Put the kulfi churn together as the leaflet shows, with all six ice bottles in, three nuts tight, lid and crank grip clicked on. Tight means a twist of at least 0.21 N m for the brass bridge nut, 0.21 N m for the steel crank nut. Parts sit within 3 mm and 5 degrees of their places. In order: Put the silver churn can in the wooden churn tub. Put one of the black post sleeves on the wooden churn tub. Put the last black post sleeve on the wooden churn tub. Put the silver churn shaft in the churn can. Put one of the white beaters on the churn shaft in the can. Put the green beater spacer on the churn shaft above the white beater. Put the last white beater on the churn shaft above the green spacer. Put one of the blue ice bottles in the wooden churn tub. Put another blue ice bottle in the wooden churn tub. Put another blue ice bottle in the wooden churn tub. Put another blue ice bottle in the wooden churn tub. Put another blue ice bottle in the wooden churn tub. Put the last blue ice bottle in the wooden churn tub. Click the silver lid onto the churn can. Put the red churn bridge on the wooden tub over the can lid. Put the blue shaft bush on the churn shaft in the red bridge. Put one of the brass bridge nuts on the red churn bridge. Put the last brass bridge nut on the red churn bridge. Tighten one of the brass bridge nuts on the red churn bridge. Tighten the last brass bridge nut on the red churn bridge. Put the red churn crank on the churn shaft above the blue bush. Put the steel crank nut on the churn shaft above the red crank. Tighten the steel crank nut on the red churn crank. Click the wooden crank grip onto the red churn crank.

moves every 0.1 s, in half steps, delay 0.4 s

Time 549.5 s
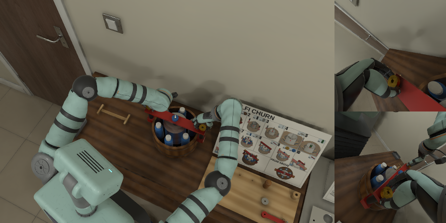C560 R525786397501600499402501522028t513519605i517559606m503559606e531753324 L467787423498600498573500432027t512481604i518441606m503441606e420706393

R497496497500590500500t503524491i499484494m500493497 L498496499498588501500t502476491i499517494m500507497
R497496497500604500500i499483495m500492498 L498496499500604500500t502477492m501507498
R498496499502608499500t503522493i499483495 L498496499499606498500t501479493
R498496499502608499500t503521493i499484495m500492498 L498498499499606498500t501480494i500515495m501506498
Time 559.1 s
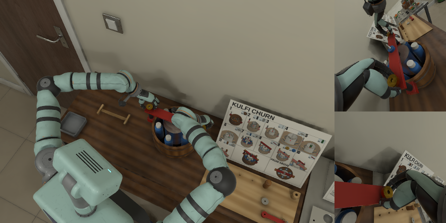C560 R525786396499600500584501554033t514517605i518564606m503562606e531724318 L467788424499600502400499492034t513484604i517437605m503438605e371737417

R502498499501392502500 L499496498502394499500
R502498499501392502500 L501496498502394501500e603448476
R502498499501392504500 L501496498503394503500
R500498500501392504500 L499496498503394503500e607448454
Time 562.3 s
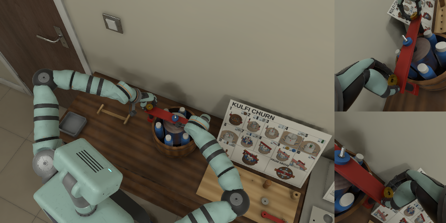C560 R526787397497600500558501581023t511521604i517557605m503558604e543743307 L467788424498600503410499457023t512478604i518441605m503444605e375720413

R499496496499604498500 L499496496498600501500t501483495i499514496m501507497
R496500495497596497500e401470567 L499496496498592501500t502484495e574554511
R496496495498574499500e402470556 L499496496500572500500t502483495e564552506
R498494499499538498500 L497496497500536500500i499514496
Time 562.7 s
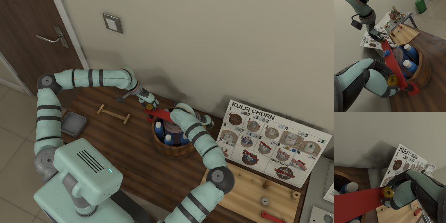C560 R526787396498600502599502514023t513522604i518557605m503558605e531732321 L467788424501600504405499533023t512478604i518441605m503443605e374733417

R497494497t500519494m501496499 Lt502485496i499513497
Lt502484495i499514496
Lt503483495
R497496497500494500500t501510497i500491498m500497499 L496496495500494500500t501490498i500508498m500504499
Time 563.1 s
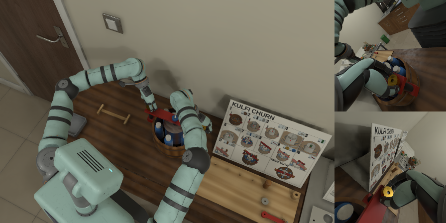C560 R526787396500600502589501453023t514522604i518557605m503557604e512724334 L468788424503600501441501581022t512478604i518442605m503444605e386744419

R497496497500482500500t500501500i500499500m500499500 L496496495502480501500t500499500i500501500m500501500
R499496496500456500500t500499500i500501500m500501500 L497496497502456501500t500501500i500499500m500499500
R501498496500422500500t500498500i500501500m500501500 L497496497501424502500t501501500i500498500m500498500
R499498496501400502500t500498500i500502500m500502500 L499498496501400502500t501502500i500498500m500498500
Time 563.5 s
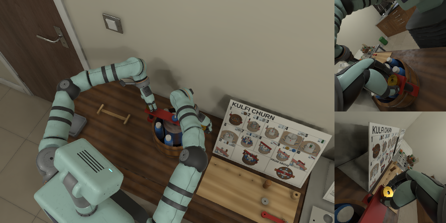C560 R526787396500600501588501453023t514522604i518557605m504557605e510724335 L468788424503600501442501582023t512478604i517442605m503444605e388745419

R499496496501394502500t500498500i500502500m500503500 L499498498500394500500t501503500i500498500m500498500
R499496498502392501500t499496500i500504500m500505500 L501496498501394498500t501505500i500496500m500496500
R499496498502392501500m500505500e575538428 L501496496501392498500i500496500m501496499e485442486
R501498496501392502500t499497500m500502500 L501496496501394498500
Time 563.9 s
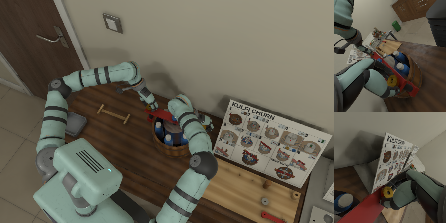C560 R526787396500600501600500495027t514519604i518560606m503559605e517722329 L467788424500600503414499550027t511480604i518439605m503440606e380743419

R501498496501392502500 L501496496501394498500i500501500m500499500
R501498498501392502500 L501496498501392498500
R503498497501392502500 L502494499501394498500
R503498497502392501500 L502494499502394499500
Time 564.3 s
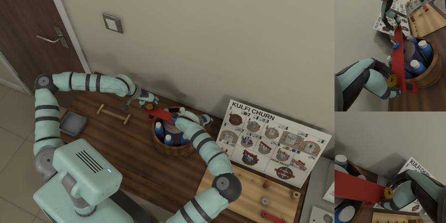C560 R525787397498600500572501570035t513516604i518564606m503564605e535727314 L467788424497600503404498472035t512484604i518435606m503437605e372733416

R503496497502392501500 L499496498502392499500
R501498498501392502500 L499496496502392499500e606450463
R498498499499392502500 L497494497502394501500
R496498499499390502500 L498494499502394501500
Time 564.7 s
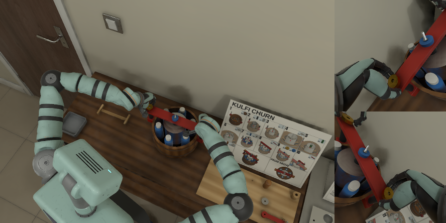C560 R525787397500600498487502599036t513515604i518564606m503564605e545741302 L467788424497600499463498407036t512485604i518436606m503436605e386722414

R496496499501390502500e432524601 L498498499502394501500e607460431
R495498497501412502500e428518594 L496498499502414501500e598458421
R493500496498456501500 L498492499504454499500
hold
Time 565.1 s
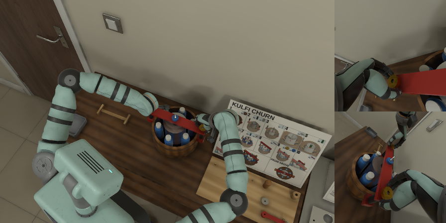C560 R525787397501600498418502557036t513515604i518564606m503564605e540750313 L467788423498600497541498409036t512485604i518436606m503436605e407712405

hold
R497498497500500500500
L498498501
hold
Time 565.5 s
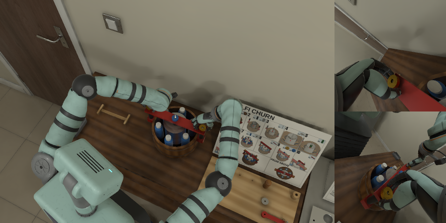C560 R525787397500600499402500520036t513515604i518564606m503564605e532753324 L467788423499600497573499432036t512485604i518437605m503436605e419706395

Rt500505500i500494500m500495500 Lt500495500i500506500m500505500
R498496499 L498496499501502502500
R499496498500502500500t500505500i500494500m500495500e492506509 L498496499501504502500i500506500m500505500
R498496499500504500500t499504500i500495500m500495500e493510506 L499498498500504500500t500501500i500504500m500505500
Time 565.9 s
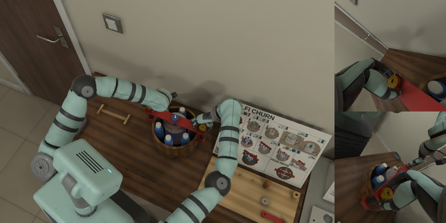C560 R525787397500600499402500520036t513515604i518564606m503564605e531753324 L467788423499600498573499432036t512485604i518437605m503436605e419706394

R498498499500508500500t500506499i500495499m500499500e500510500 L499498498500508500500t501490498i500507498m500503499
R498496499500514500500t501516496i499489497m500497499e506508492 L498496499500514500500t502481495i499513496m500504498
R499496498500536500500t502523493i499486495m500495498 L498496499500534500500t502481495m500504498
R499496498500574500500t502520494 L498498499500570500500t501480494i499514496
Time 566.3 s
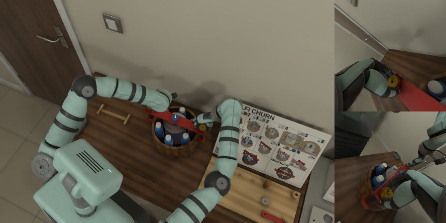C560 R525787397500600498402500521027t513519604i518559606m503558605e531753324 L467788423498600498572500431027t512481604i518442606m503441605e419706394

R497496497499600498500t502521493i499484495m501493498 L497498497499596498500t501480493i500514495m501504498
R498496499500606500500t502522493i499483495 L498496499499604498500t501478493i500516495m501505498
R498496499502608501500 L498498499499606498500t501478492i500517494
R498496499502608499500t502520493i499485495m500494498 L498498499499606498500t502478492m500506498
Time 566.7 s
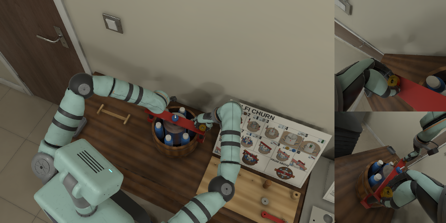C560 R525787397500600498410501543023t513522604i518557605m503556605e534756321 L467788423497600498555500417023t513479604i517443605m503444604e416706396

R498498499502608499500t503517495i499487496m500495498 L498498499500606500500t502480493i499516495
R498498499502608501500t503515496i498490497m500496499 L498498501500606500500t503481494i499515495m500505498e414544525
R499498498501608502500t504513497i498491498m500497499 L498496501498606499500t503483495i499514496
R499498498500606500500t504512497i499492498 L498498499498604499500i499513496m501504499
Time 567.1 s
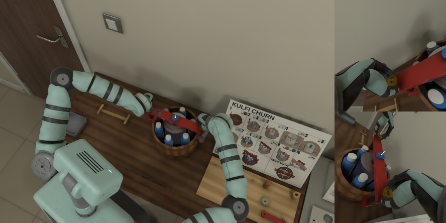C560 R525787397499600498469502595022t512521604i519556605m504556605e545755305 L467788424497600500480500402022t512478604i518443605m504443604e397710406

R498498501499604498500t503511498 L498498501499602498500t502485495i499512496m501503499e464560519
R499498498499606498500 L498498501499602498500t502485496
R498498499499608498500t503512497i499491497 L498498499498604499500m500503499
R498498499498608499500e419450580 L499498498498606499500t501483495i498514496m500504499
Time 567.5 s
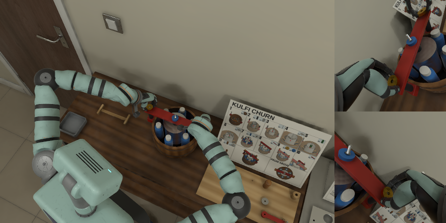C560 R526787397497600500548502588023t512521604i518557606m503557605e544745305 L467788424497600502415499447023t512478604i519443605m503443604e378719413

R499496498498604499500 L499498498498604499500t501481494i498515495m500505498
R499496498498596499500t503515496i499489497m500496499 L499498496498594499500t502479493i499518495m500507498
R497500497498588499500t504518495i499487497m500495499e402474562 L501498496498586501500t502479493m500508498e573546508
R497496497499558498500t504519494i499487496e420474547 L501498496498556501500
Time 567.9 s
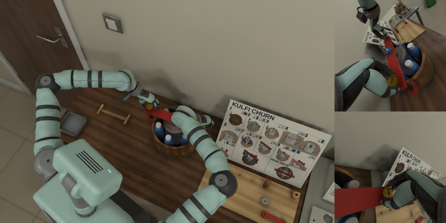C560 R526787396498600502599502515023t513521604i518557605m503557605e529731323 L468788424500600504405499533023t513478604i518442605m504443604e375735417

R498494499499522498500m501495498 L499498496498520501500m501507498
Rt503517495 L499498496t501482495i498514496m501505499
Rt503516496 Lt501484496i498513496
R498496499500498500500t502513496i499489497m500495498 Lt501487497i499510497m500504499
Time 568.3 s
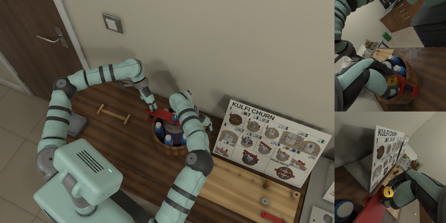C560 R526787396500600502591501458023t513522604i518557605m503557605e515726333 L468788423503600502439500579022t513478604i519443605m503444604e385742419

R498494499500488500500t501506499i500495499m500498500 L499498498502490499500t501494499i500504499m500502499e496516501
R499494498500474500500t500500499i500501500m500501500 L499498498502474501500t501500500i501500500m500500499
R499496498501446502500t500499500i500501500 L499498498501444502500t501500500i500499500m500499500
R499498498501414502500t500498500i500501500m500502500 L500500500500414500500t500501500i500498500m500498500
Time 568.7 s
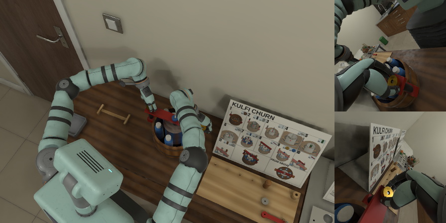C560 R526787396500600501589500454023t513522604i518557605m503557605e510724335 L468788423503600501442501581023t512479604i518443605m504444605e387743419

R499498496500400500500t500498500i500502500m500502500 L500498500500398500500t500502500i500498500m500498500
R500498494501396502500t500496500i500504500m500504500 L499496496500394500500t500505500i500496500m500495500
R501498496501394502500t499496500i500504500m500504500 L499496496499394498500i499495499m500495500
R501498498502394501500 L501496496501394498500
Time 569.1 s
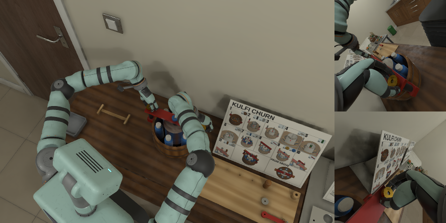C560 R526787396499600501599501484026t514520604i518559606m503559605e515723331 L468788424501600503419499559026t512480605i519441606m503442605e382744419

R503498495501396502500 L501496496502394499500i499498500
R503498495501396502500 L501496498500394500500
R501498496501394502500 L501494498502394499500i500501500
R501498496501394502500 L501494498502394499500
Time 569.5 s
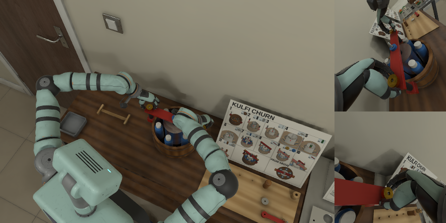C560 R525787397499600500580501559034t513516604i518563606m503563605e533727317 L467788424498600502401498483035t512484604i518437605m503437605e372735417

R501500498501396502500 L501496498502394499500i500501500
R502500499501396504500 L499498498502394501500e604452471
R501500498501396504500 L498496499503396503500
R499498498501396502500 L498496501503394503500
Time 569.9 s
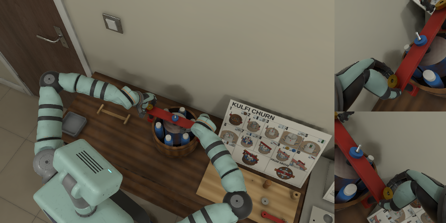C560 R525787397499600498513502599036t513516604i518564606m503564606e544737304 L467788424497600500444498417036t512485604i518436605m503436605e379727416

R496498499499396502500 L498496499501394502500e603462445
R494498500499398502500 L495498497499398504500e612448415
R494498500500430500500e443510575 L498494499501430502500e586458425
R495498497500472500500 L500492500504470499500
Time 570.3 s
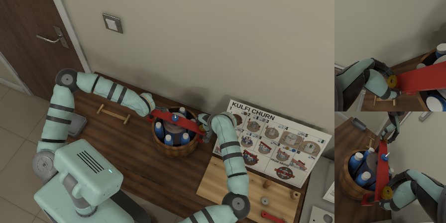C560 R526787397500600498438501579036t513515604i518564606m503564606e544748305 L467788424498600498520499402036t512485604i518436605m503436605e399717410

hold
L498496499
hold
hold
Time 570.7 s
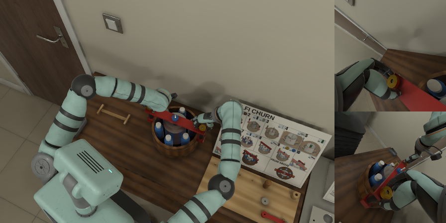C560 R525787397500600499404500529036t513515604i518564606m503564606e534752322 L467788423499600497573499432036t512485604i518436605m503436605e419707395

R497498497t500505501i500495500m500495500 L498496499501502502500t500496500i500505500m500504500
R497498497499502498500i500494500m500494500 Lt500495500
R497496497499504498500t500505500i500494500e497510503 L497496497500504500500i500505500m500504500
R497496497500506500500i500498499m500499499e497512503 L497496497500506500500t500496500i500505500m500504500
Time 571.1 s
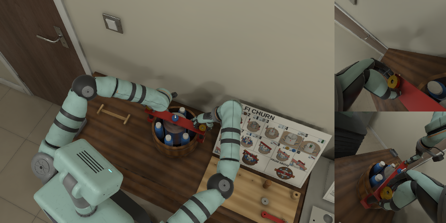C560 R525787397500600499404500529036t513515604i518564606m503564606e533752322 L467788423499600497573499432036t512485604i518436605m503436605e419706395

R497496497500512500500t501513497i500491498m501496499e503508495 L498498499500512500500t500496500m500504501
R497496497500524500500t502522493i499486496m501494498 L498498499500524500500t501495499i500504499m500501500
R498498499500556500500t502525491i499483495m500492498 L498498499500556500500t502484496i499510497m500503499
R498498499500586500500i499485495 L498496499500588500500t502475491i499516494m500506497
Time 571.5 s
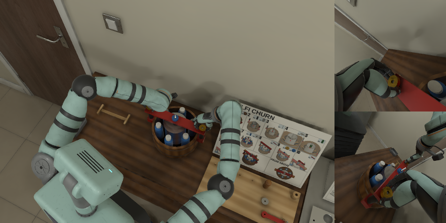C560 R525787397500600498405501531027t513519605i518559606m503558606e534753322 L467788423498600498572500430028t512481605i518441605m504440605e419706395

R498498499500598500500t503524492i499484495 L498496499500602500500t501474490i499517494m500507497
R496498499500602500500t503522492 L498496499499606498500t501474490i499519493m500508497
R496498499502602499500t503520494i499486496m501494498 L496496499499606498500t501476492i500519494
R496498499502602499500t503517495i499488497m501495498 L496496499499606498500t500478492i500518494m501507498
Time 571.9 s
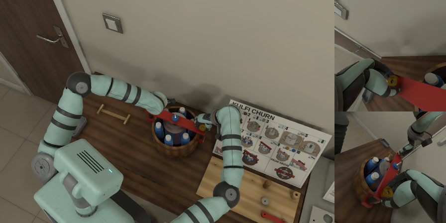C560 R525787397500600497419502559022t512522604i518557605m503557605e538755316 L467788423497600498546500411024t514479604i518443605m503443605e414706397

R498498499500602500500t503515496i499490498m501496499 L496496499499606498500t500480493i500516495m501506498
R498498499500602500500t504514497i499491498 L498496499499606498500t500483494i499513496m501505498
R498500499500602500500t504512497i499492498m500496499 L498498499499606498500t500485496i499512497m500505499
R498500499500602500500t504511498 L498498499499606498500t501486496i499511497m500504499e453554516
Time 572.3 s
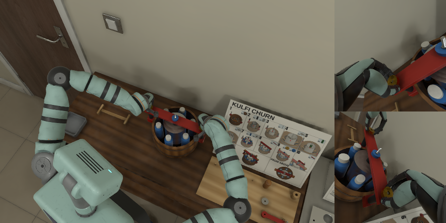C560 R525787397499600498484502599022t512522604i518557605m503557605e545751303 L467788424496600501468500405022t513478604i518443605m503443604e394711408

R498500499499600498500t503510498i499493498m500497499 L498496501499604498500t501487497
R498500499498600499500i500492498 L498498501498602499500t501488497i499510497
R497498497498600499500t503511497e430452573 L498498501498602499500
R499498496498602499500t503512497i500491498m500496499 L498498501498606499500t500486496i500511497
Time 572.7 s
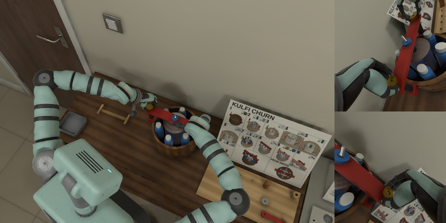C560 R526787396497600501565502576023t512522604i518558606m503557605e541739310 L467788423498600504406499467023t512478604i518443605m503443605e373724414

R499498496498602499500t502513496i499490497 L498498499498608499500t500485496i500512497
R499498496498598499500t502515496i499489497m500495498 L499498498498602499500t500484495i499514496m501505498e580556510
R497496497498564499500 L501498498500566500500t501484495i499514496m501506498
R497496497t502517495i499488497m501495498 L501498498500524500500
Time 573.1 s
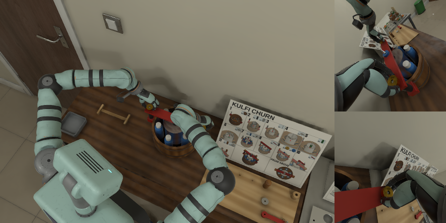C560 R526787396498600502598502519023t513522604i519558605m503557605e531731320 L468788423500600504406499534023t513478604i518442605m503443605e374734417

hold
R497496497500500500500 Lt500486496i499513496m500505498
Lt500489497i499510497m500503499
R499496496500498500500t501513496i499490497m500495498 Lt500491498i499508498
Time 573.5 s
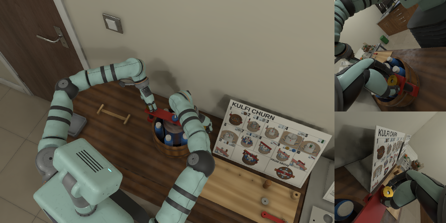C560 R525787396499600502593501462023t513522604i519558605m503557605e516726332 L468788423503600502441500581023t513478604i518443605m504443605e387743419

R499496496499488498500t500505499i499496499m500498499 L499498498501488502500t500496500i500503500m500501500e496514501
R499496496498472499500t500499500i500501500m500501500 L499498498501472502500t501500500i500499500m500499500
R499496496498440501500t500499500i500501500 L498498499502442501500t500501500i500499500
R499498496501406502500t499498500i500501500m500502500 L499498498502412499500t500501500i500498500m500498500
R499498496501392502500t499498500i500502500m500502500 L499496496500400500500t500502500i500499500m500498500
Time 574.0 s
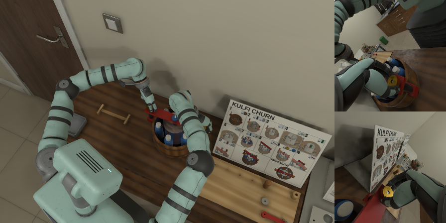C560 R525787396500600502593501462023t513522604i519558605m503557605e515726333 L468788423503600501441501581023t513479604i518443605m503443605e387744419

R501498498501390502500t499495500i500504500m500505500 L499496496499398498500t500504500i500496500m500495500
R501498498502388501500m500505500 L499496498501396498500t500504500i499496499m500496500
R501498498502388501500i499502500m500503500e558550429 L499496498499396498500
R503498497501388502500 L501496496499396498500t500502500e515468495
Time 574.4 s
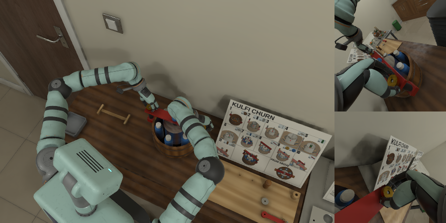C560 R525787396499600501600501507027t514520604i519560606m503559605e526727325 L468788424500600503413499549027t512480604i519440606m503441605e378743419

R503498497501388502500 L501496496502396499500
R501500498501390502500 L501496498502396499500i500500501
R501498498501390502500 L501496498502396499500
R502498499501388504500 L501496498502396501500i500501500
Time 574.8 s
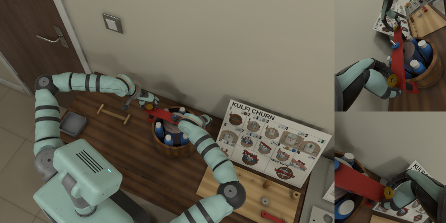C560 R525787397499600500561501580035t513516604i518564606m503564605e541737309 L467788424498600502404499474035t512484604i518436605m503437605e371733416

R500498500501388504500 L499496498502396501500e604442469
R498498499501388502500 L498496501502396501500
R496498499501394502500 L498496501501394502500
R494498500501430502500 L498496499501394502500
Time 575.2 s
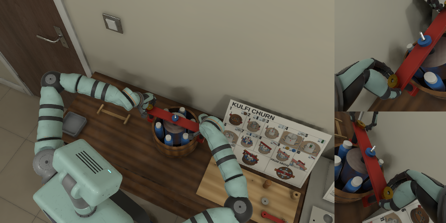C560 R525787397500600498480502598036t513516604i518564606m503564605e545747302 L467788424498600500451499413036t512485604i518436606m503436605e382726416

L496498495501402504500e606450423
L498494494503436503500e578456431
L501492498504476501500
hold
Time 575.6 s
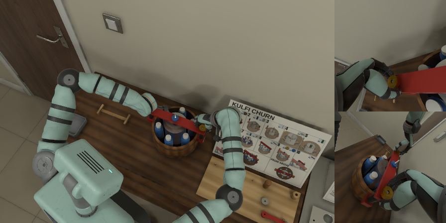C560 R525787397500600499414501551036t513515604i518564606m503564605e539754315 L467788424498600498528498404036t512485604i518437605m503436605e403715408

hold
L496498501
R497496497500498500500
R499496496500500500500t500505500i500494500m500495500 Lt500495500i500504500m500505500
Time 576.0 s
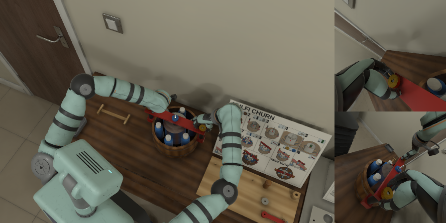C560 R525787397500600499409500541036t513515604i518564606m503564605e536754318 L467788423498600498569500428036t512485604i518436605m503436605e417707397

hold
R498496499500502500500t500505500i500494500m500495500 L498496499500502500500i500504500m500505500
R496496499500504500500t500504500i500495500m500495500 L498496501500504500500t500496500i500504500m500505500
R496496499500508500500t500505499i500495499m500499500 L498498501500508500500t500501500i500504500
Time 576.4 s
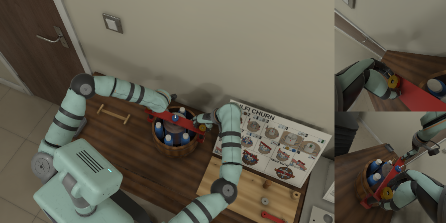C560 R525787397500600499409500540036t513515604i518564606m503564605e536754318 L466788423498600498569500428036t512485604i518436605m503436605e418707397

R498498499500516500500t501518495i500488496m500496498 L498498499500514500500t501496500i500502500m500501500
R498498499500536500500t503530489i499481493m501493497 L497498497500536500500t502483495i500509497m500504498
R498498499500572500500t503528489i499482493 L498498499500576500500t503471489i499516494m500508496
R496496499500596500500t504528490i499482494m500493498 L498498499499604498500t502471489i499517494
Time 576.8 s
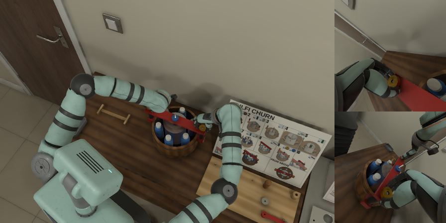C560 R525787397500600499409500542027t513519605i518558606m503558605e537754318 L467788423498600498568500427027t512481604i518441605m503442605e417707397

R496496499500604500500t505525491m500494498 L498498499499612498500i499518494m501510496
R494496500500606500500t505523493i499484495 L496496499499612498500t502474490m501510497
R496496499502606499500t506520494i498487496m500496499 L496496501499612498500t502476491i500517495m501509497
R495496497502604499500t506517495i498489497m500497499 L496498501499614498500t501479493i499514496m501508498
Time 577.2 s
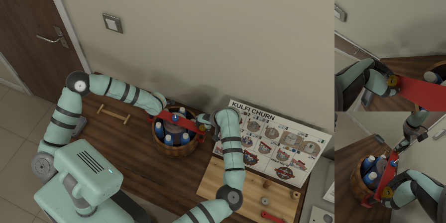C560 R525787397500600498427501568022t511521604i518557605m504556604e541754311 L467788423497600499541500409022t513478604i518443605m503444605e410707401

R495496497500604500500t506515496i499490497m500498499 L496498501499614498500t501481494i499512497m501507498
R496496499500606500500t506513497i500490497m501498499 L496498501499612498500t501483495i499511497m500506498
R496496501499602498500t506511497 L496498501499606498500t501485495i500510497e462552513
R498496501499600498500t506513497i499489497m501497499 L499498502499604498500t500487497i500508498m500505499e483570520
